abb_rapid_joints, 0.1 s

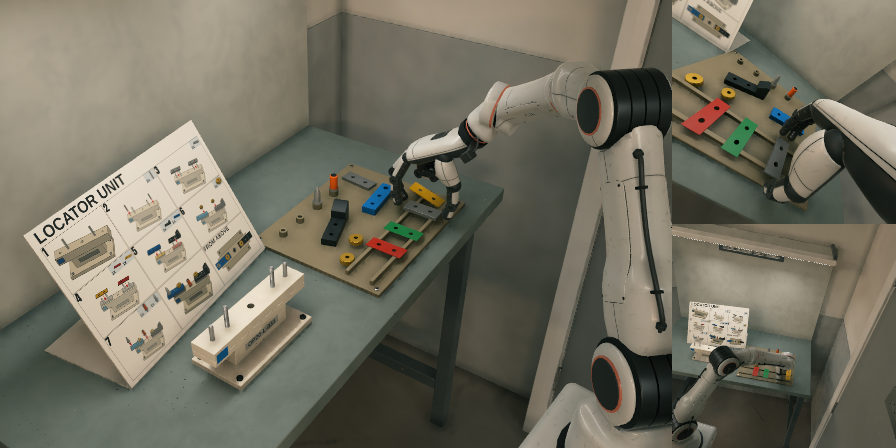R joints 40 29 92 33 46 -90, 635 -338 34, 1 0 -100, 99 12 1, 92, tips 22 10 176, 33 123 178, 9 123 178, -14 57 94, -30 55 85. Torso joints 455. Camera -33 748 882, 52 -62 -58, -76 -65 0
MoveAbsJ [40.4,29.4,92.0,32.5,46.5,-89.7], vmax, fine, tool0;
g_MoveTo 91.9;
Set_thumb [21.6,9.8,176.3];
Set_index [33.5,123.2,178.0];
Set_middle [9.5,122.7,177.8];
Set_ring [-13.9,57.0,94.1];
Set_little [-30.4,55.3,85.1];
Set_torso [455.0];

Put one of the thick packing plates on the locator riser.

MoveAbsJ [40.3,29.9,92.4,33.6,45.6,-90.5], vmax, fine, tool0;
g_MoveTo 92.4;
Set_thumb [21.5,9.7,176.2];
Set_index [33.4,123.6,178.0];
Set_middle [9.5,123.0,177.8];
Set_ring [-14.0,57.4,94.3];
Set_little [-30.1,55.5,85.2];
